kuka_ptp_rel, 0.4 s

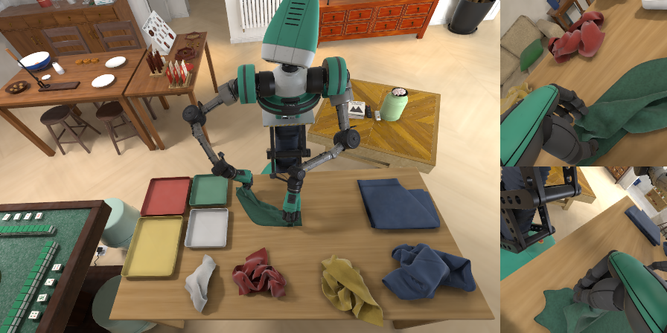R joints 36 68 -48 105 104 -73 -82, 369 -247 65, 0 -2 -100, -26 97 -2, 0, tips 16 40 126, 22 52 126, 3 50 127, -12 47 122, -28 49 109. L joints 49 13 -61 85 19 -70 44, 537 -43 46, -1 0 -100, -97 26 1, 42, tips 15 -18 124, 21 -75 125, 4 -75 125, -13 -75 122, -28 -77 109. Torso joints 282. Base. Camera 1068 -118 1108, -61 -8 -79, -1 100 -9

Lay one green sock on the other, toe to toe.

L: PTP_REL {A1 -0.97, A2 -0.46, A3 -0.50, A4 -2.21, A5 -1.00, A6 2.40, A7 0.08}
L: GRIP(42.1)
